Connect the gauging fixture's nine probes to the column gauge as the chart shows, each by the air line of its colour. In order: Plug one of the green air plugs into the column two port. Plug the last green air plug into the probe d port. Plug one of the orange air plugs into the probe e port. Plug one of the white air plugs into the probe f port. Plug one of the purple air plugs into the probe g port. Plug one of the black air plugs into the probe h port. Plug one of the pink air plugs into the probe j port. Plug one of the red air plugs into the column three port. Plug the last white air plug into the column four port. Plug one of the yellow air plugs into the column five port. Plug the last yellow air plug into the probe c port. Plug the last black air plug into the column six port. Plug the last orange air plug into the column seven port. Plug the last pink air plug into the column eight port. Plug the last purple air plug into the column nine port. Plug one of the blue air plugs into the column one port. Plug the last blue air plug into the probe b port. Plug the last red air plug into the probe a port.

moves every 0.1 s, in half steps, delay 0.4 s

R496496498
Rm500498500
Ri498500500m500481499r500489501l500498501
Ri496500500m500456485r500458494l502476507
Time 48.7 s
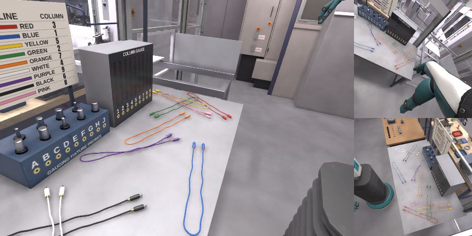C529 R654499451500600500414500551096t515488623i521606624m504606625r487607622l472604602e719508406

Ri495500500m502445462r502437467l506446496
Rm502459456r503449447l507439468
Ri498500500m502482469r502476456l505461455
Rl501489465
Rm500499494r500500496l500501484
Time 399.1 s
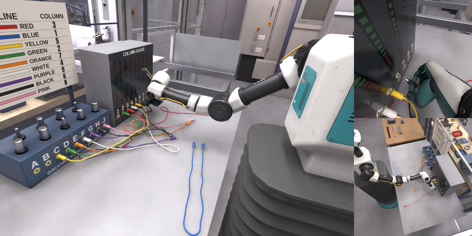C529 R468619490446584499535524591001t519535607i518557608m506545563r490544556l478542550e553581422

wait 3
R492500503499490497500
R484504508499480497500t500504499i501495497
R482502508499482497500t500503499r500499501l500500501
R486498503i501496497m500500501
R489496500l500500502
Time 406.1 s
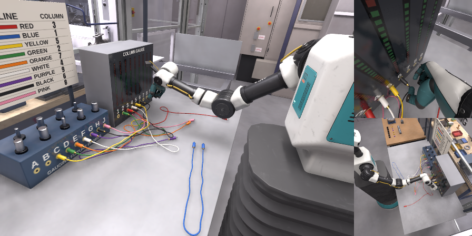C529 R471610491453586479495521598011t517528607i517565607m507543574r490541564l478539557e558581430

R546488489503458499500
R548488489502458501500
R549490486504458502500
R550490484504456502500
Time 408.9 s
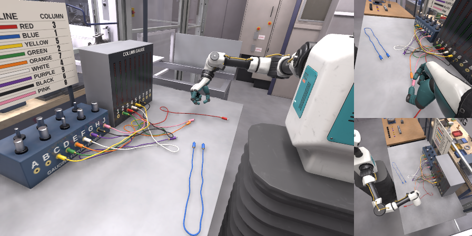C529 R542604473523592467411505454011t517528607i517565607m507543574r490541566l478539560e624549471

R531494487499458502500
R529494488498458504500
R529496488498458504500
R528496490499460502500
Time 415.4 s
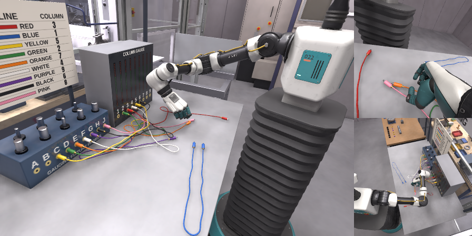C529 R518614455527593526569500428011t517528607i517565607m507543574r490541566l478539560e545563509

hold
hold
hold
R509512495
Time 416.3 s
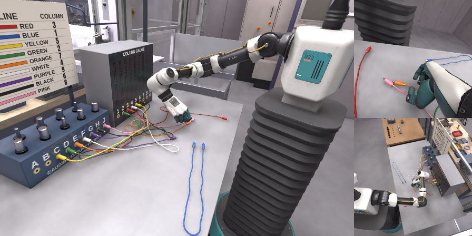C529 R519619455527593526569500428011t517528607i517565607m507543574r490541566l478539560e546565508

R508512512
R514502523
R516498530
R514498534
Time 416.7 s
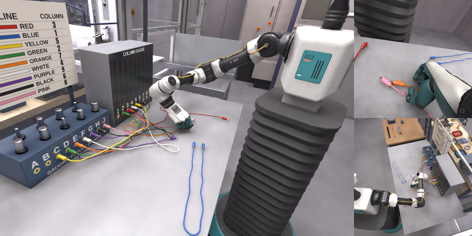C529 R521627454528592526569500428011t517528607i517565607m507543574r490541566l478539560e550572505

R514498529
R514498525
R513502512
R510504502
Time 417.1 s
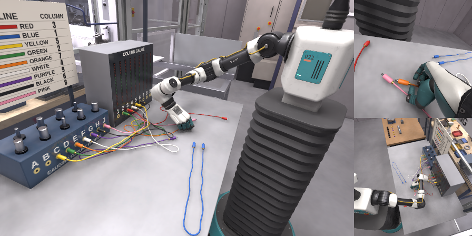C529 R523629457527593526569500428011t517529606i517565607m507543574r490541566l478539560e550569509

hold
R505504498t500500501
hold
hold
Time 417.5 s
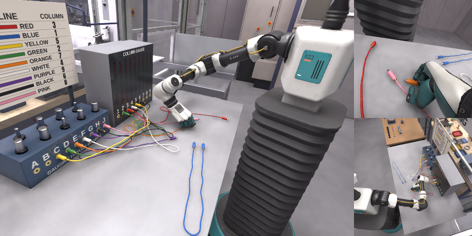C529 R525629462527593526570500428010t517529606i517565607m507543574r490541566l478539560e550563515

R505502498t500505501i501496501
hold
R504500500i500496500
R503500499i500495500
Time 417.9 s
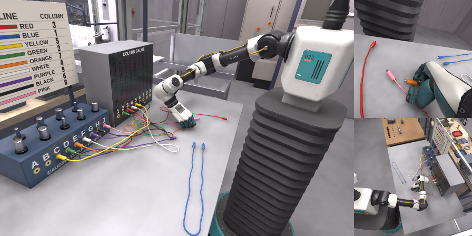C529 R525629462527593527570500428010t518529606i518565607m507543574r490541566l478539560e550563515

R503498499i500495500
Ri500495500
R502496496t500501499i501497499
R500494496t500507496i501493496m500500497r500500498l501500498
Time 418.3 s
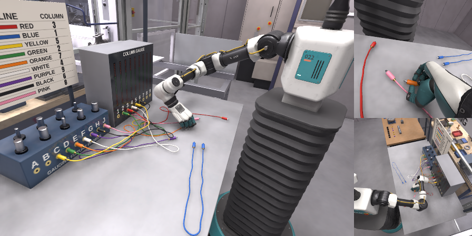C529 R526629462527593526570500428005t518532606i518561608m507543574r490541566l478539560e550563515

R495494491t501511494i502490494r500500497
R493490491t500507497i501494497m500500497l501500497
R494474489t500505498i501495498m500500497r500500497
R495456491m500500497r500500497l501500498
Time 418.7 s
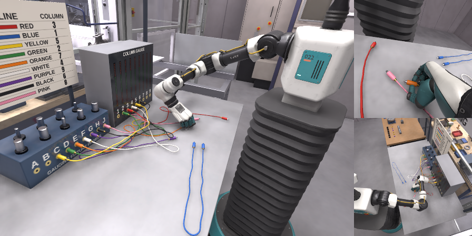C529 R526628462527593526570500428003t518533607i518557608m507543574r490541566l478539560e550562515

R498442495m500500497l501500498
R501440498m500500497r500500497l500500498
R503458499
Rm500500497r500501497l500500498
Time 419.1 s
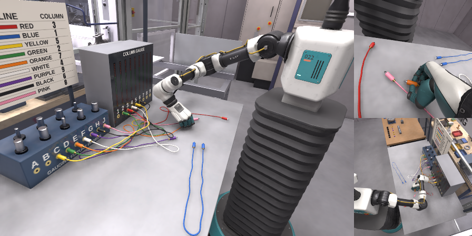C529 R524627461528593526569500428001t518534606i519556608m507544570r490541563l479539557e549563514

R503494499
Rm500500497r500501498l500501498
hold
R498490499502504501500
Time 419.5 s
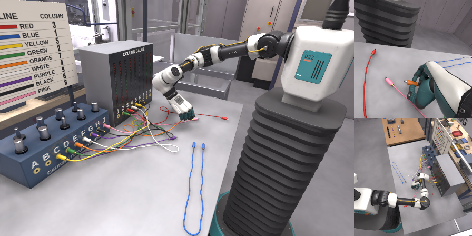C529 R524617460527593526570500428001t518534606i519557608m507544567r490540560l479539554e545552516

R493476495505510504500m500501499r500501499l500501499
R488466493511516509500
R486466492521522513500
R486472492525522517500
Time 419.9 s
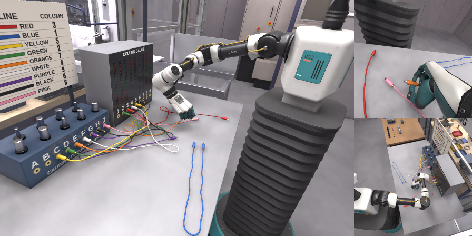C529 R524616460527593526569500428001t518534606i519557608m507544563r490541557l478540552e545551517

R485476489528520520500
R485478489529518523500
R485480489531516526500
R485480489529516525500
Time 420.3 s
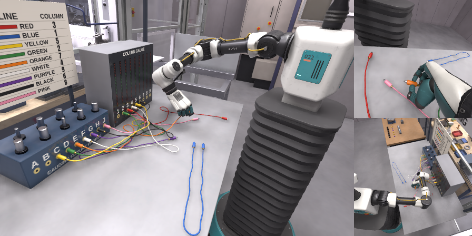C529 R521611459526592530562509422002t518534606i519557608m507545562r490542556l478541551e543543517

R483480489525520523500t501506497i501494497r500501499l500501500
R479480487521526522500
R479480487517530522500t501505497i501495497
R479482487513532521500
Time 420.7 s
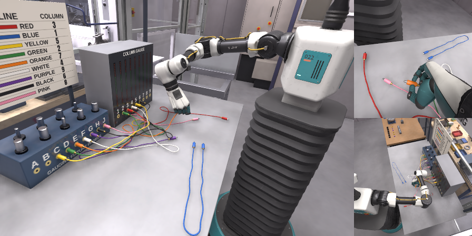C529 R518607458517587546549533419002t518534606i519557608m507545562r490542556l478541551e542543517

R479482489511534522500t500505498
R477482488509536521500
R475482488509536521500
R476484486507536520500
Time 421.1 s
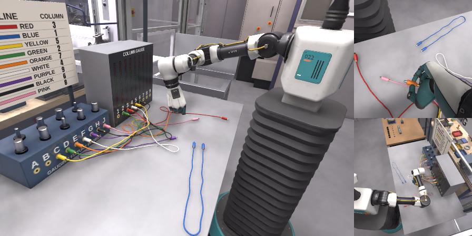C529 R514604457513582556528551419002t518534606i519557608m507545562r490543556l478542551e543551514

R476484486503536519500i501494497
R477484486501538518500i501495498
R475486488501538518500
R476488486501538518500i501495497
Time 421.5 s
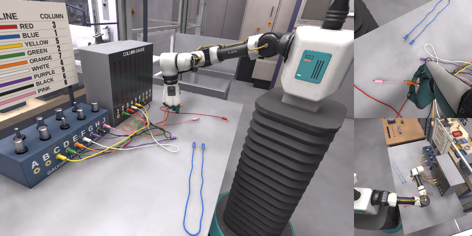C529 R509601455516580558501558419002t518534606i519557608m507545562r490543556l478542551e543554512

R476488486499538517500
R476488486498538516500
R477490488496538516500
R475490488496538516500
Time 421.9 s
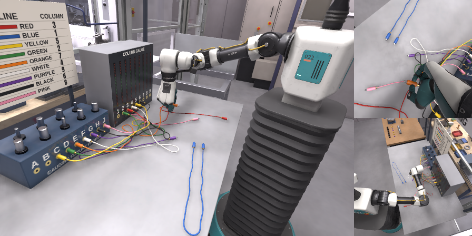C529 R504598452520581555474558423002t518534606i519557608m507545562r490543556l478542551e543557510

R475490488496538516500
R476492486495538513500
R476492486495538513500
R477492486493538512500
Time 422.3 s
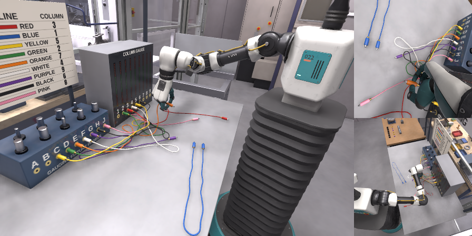C529 R499597449525584547448553433002t518534606i519557608m507545562r490543556l478542551e543561507

R477492486493538512500
R477492488490540513500
R477496486491540511500
R477496488491538511500
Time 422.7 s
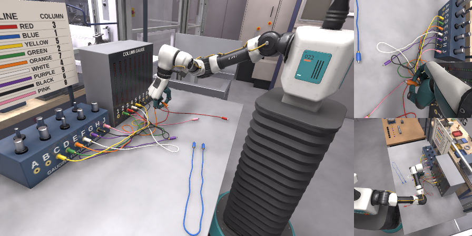C529 R494596447528588537428545448002t518534606i519557608m507545562r490543556l478542551e543565503

R477496486491538511500
R477496486491538511500
R479496487489540511500
R479498487489540511500
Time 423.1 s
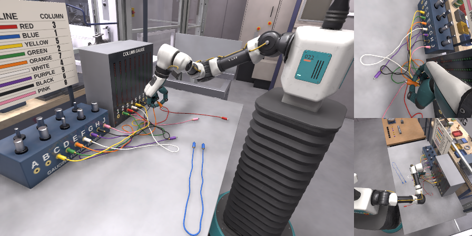C529 R489595444529593524413536467002t518534606i519557608m507545562r490543556l478542551e544569500

R479498489489538511500
R479500487487538510500
R479498487487538510500
R481500488488538508500
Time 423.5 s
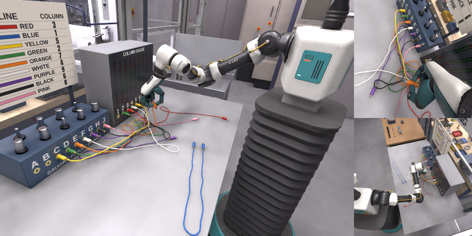C529 R484595441527596510405528489002t518534606i519557608m507545562r490543556l478542551e544574494

R481500488488538508500
R480500490488540508500
R481502488487540510500
R483500489487538510500
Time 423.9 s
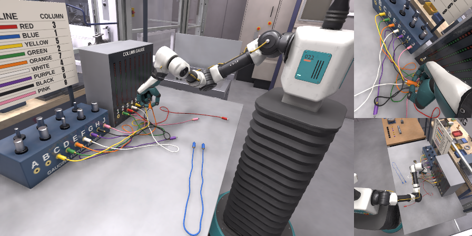C529 R479596438522598495403522512002t518534606i519557608m507545562r490543556l478542551e545577490

R483502489489538511500
R483502489490538509500
R483504489488538508500
R485504489487538510500
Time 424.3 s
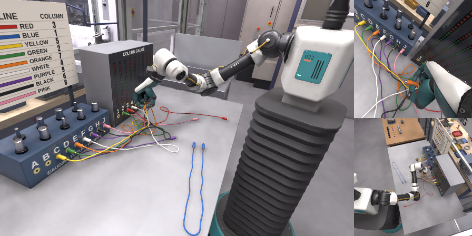C529 R475596436513597482409519536002t518534606i519557608m507545562r490543556l478542551e546581483

R485502489487540510500
R485502489489540511500
R484504491489538511500
R487506490487538510500
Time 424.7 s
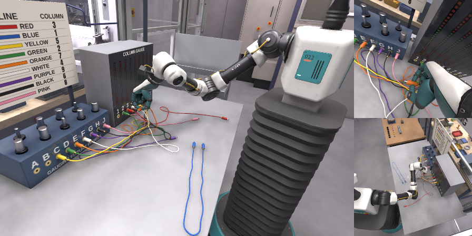C529 R470597433502596472420518557002t518534606i519557608m507545562r490543556l478542551e547584476

R489504491487538512500
R489504491488538513500
R489504491490538513500
R489504491490538513500
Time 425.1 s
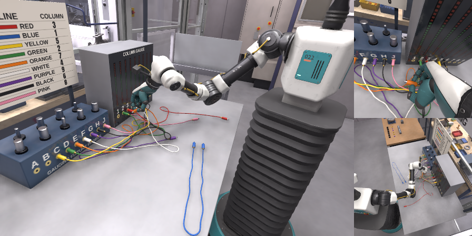C529 R466599431487593466436518575002t518534606i519557608m507545562r490543556l478542551e549586469

R490504492491538511500
R490504492494540510500
R489504491494540508500
R487506490495536507500
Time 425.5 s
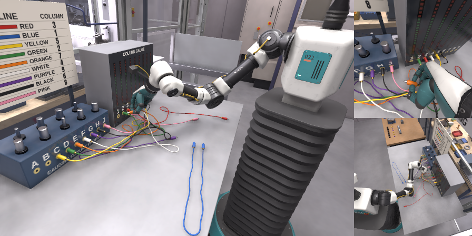C529 R462600429470588464456521587002t518534606i519557607m507545562r490543556l478542551e550587463

R487506490496530505500
R490504494498522504500
hold
hold
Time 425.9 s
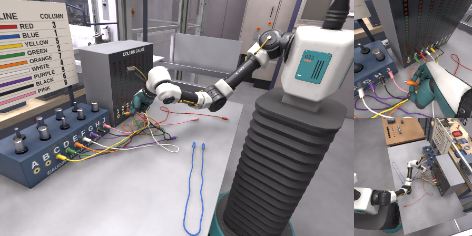C529 R459602428455584470479523595002t518534606i519557607m507545562r490543556l478542551e551587455

Rt502505497i501495498
hold
hold
hold
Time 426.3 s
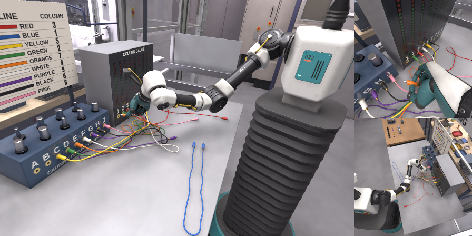C529 R456603426449583476494525597002t518534606i519557607m507545562r490543556l478542551e550584449

B500500497
B501502487
B502504472
B504506456
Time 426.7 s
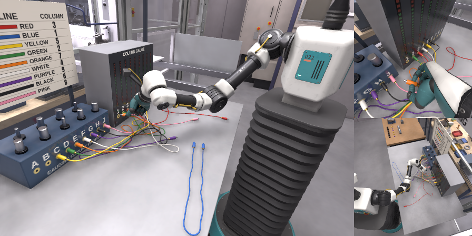C529 R457603427449583476494525597002t519534606i519557608m507545562r490543556l478542551e550584449

B505508444
B506510434
R503496499 B506510429
B506510427
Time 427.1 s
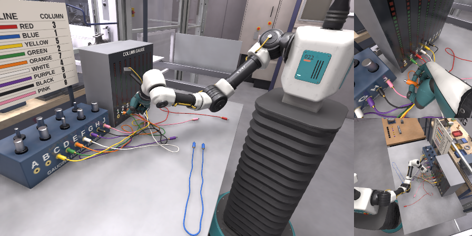C529 R456603433448583478498524597002t519534606i519557608m507545562r490543556l478542551e551584451

B506510430
Rt499504498 B506509438
B505508448
B503506461
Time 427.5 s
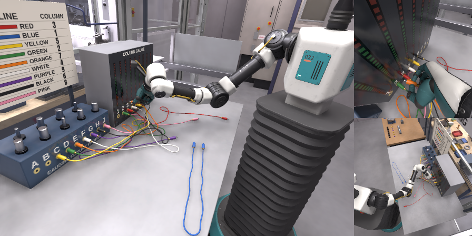C529 R460603463445583488515524596002t519534606i519557608m507545562r490543556l478542551e556584463

B501503477
hold
hold
hold
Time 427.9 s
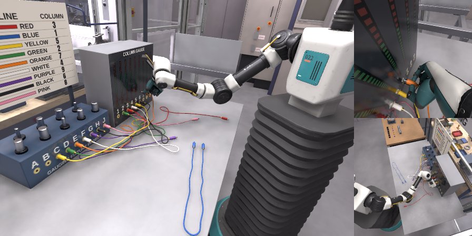C529 R468603492444583498533525591002t519534606i519557608m507545562r490543556l478542551e563584475

hold
hold
hold
hold
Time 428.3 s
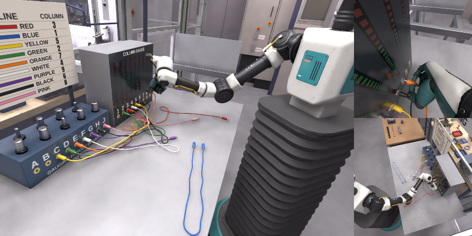C529 R471603498444583500536525590002t519534606i519557608m507545562r490543556l478542551e565584477

hold
R506512500
R513528501501500498500
R517550501
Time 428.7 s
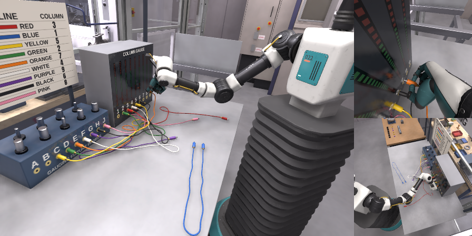C529 R471603498444583500536525590002t519534606i519557608m507545562r490543556l478542551e565584477

R517558501499500497500
R512558503499500497500
R504544506
R496526505
R495510502t500504499i501494496
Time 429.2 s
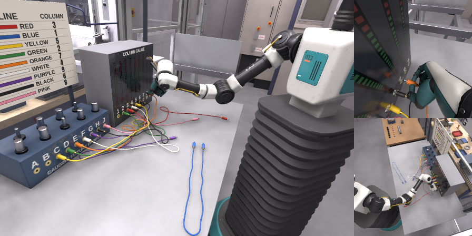C529 R473608498444583501537524590001t519534606i519557608m507545562r490543556l478542551e567586477

R497500501
hold
hold
hold
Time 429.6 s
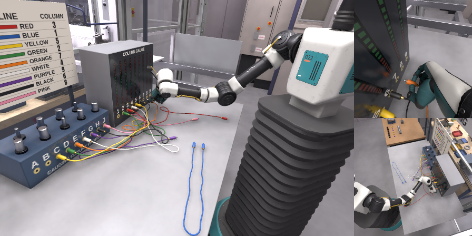C529 R473618499445584500537524590001t519534606i519557608m507545562r490543556l478542551e569588478

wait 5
R490494503
R479492504
R477494503
R486496503
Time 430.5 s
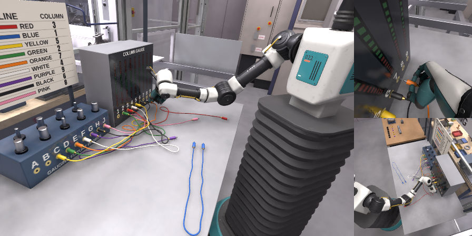C529 R473619499445584500537524590002t519534606i519556608m507545562r490543556l478542551e569588478

R495494502
R497490503
R497490501
R498488499t500505498
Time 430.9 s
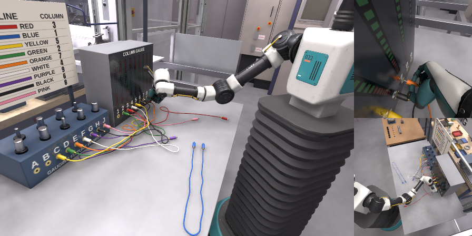C529 R469619500445584500537524590002t519534606i519556608m507545562r490543556l478542551e566585476

Rt501506497i501493496
Rt501508496i501492495
Rt501509496i501491494
Rt502510495i502490494
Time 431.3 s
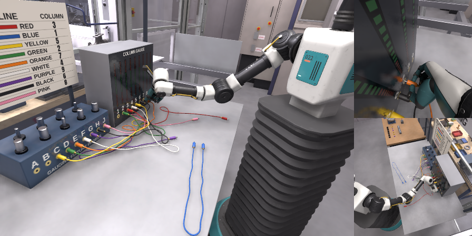C529 R468618500445584500537524590002t518534606i519556608m507545562r490543556l478542551e565584476

Rt502509496i502491495
R500494500t502514493i503486491m500500501r499500500
R496492500t502518490i502482488
R493492501
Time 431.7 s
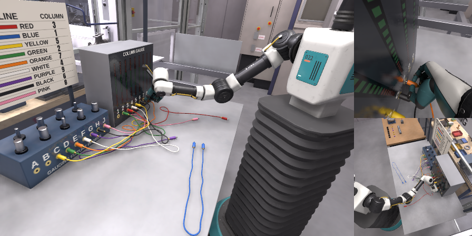C529 R468617500445584500537524590002t518534606i519557608m507545562r490543556l478542551e564584476

R490492503t503519489i504481487
R486492503m500500499
R483492504
R481490503
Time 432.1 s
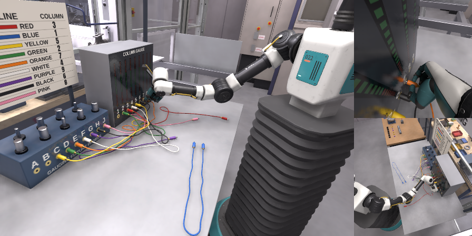C529 R468617500445584500537524590001t517534606i518557608m507545563r490543556l478542551e564584476

R485490500
R494490500
R503496499
R507496499
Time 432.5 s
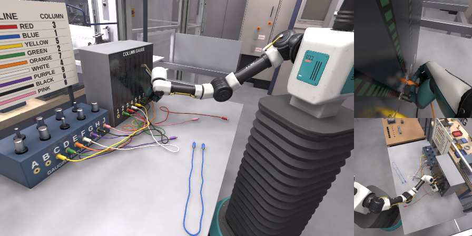C529 R466617501446584500537524590001t516535606i519557608m507545562r489543556l478542551e562582475

hold
Rt505517491i504482487
R505496498t504512494i503486490m500501500r500501499l500500499
Rt504508497i502489493m500501499
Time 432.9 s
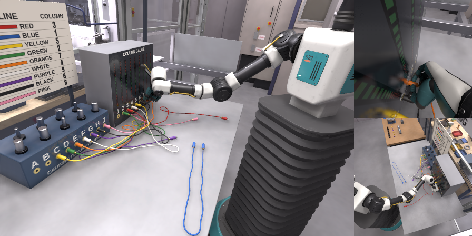C529 R466617501445584500537524590001t516535606i519557609m507545562r489543556l478542551e562582475

Ri502490493
Rm499500500l501500500
R503496499t501504498i501495497m500500501
R500496500t499500500i500500501l500500501
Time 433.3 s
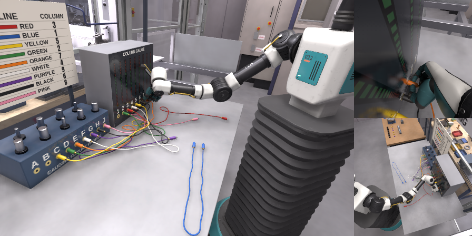C529 R466617501445584500537524590001t517535606i518557609m507545562r489543555l477542551e563583476

R500494500t500498500i500502500l499500500
R503492499t500496500i500505500
R509488499t500493501i499509499m500499502r500498502l500500501
R515480500500498500500t500496500i499507499m500498507r500499503l502498505
R520474498501490498500m500498507r500499505l502497505
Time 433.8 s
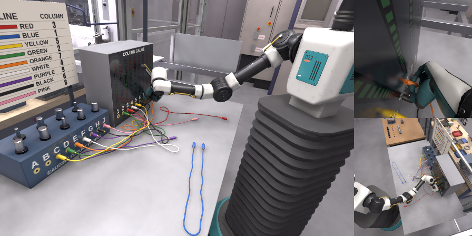C529 R466617501445584500537524590002t517534607i518557609m507546562r490544555l477542551e563583476

R526472495502476496500t500501499m500499507r501497505l501499504
R528476494501464492500i500499500m500500505r500498506l500500502
R526480494500460489500l500500502
R522484494498462484500m500500502r500501503
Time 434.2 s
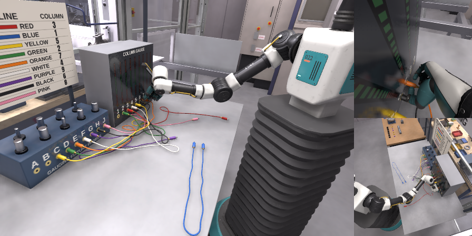C529 R467615501445584500536524590012t517528607i517565608m507544567r490542558l478541553e564583477

R521488491496464479500r500500502l501500502
R518488492495466474500r500500502
R521488491495466474500
R520488493497466477500l500499501
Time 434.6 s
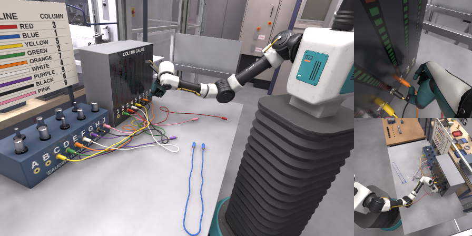C529 R472611500452587488516522596010t517529606i517565608m507543573r490540564l478540557e569587483

R521490491496464479500
R521492491497462481500
R522492489496462483500
R523492490496462483500
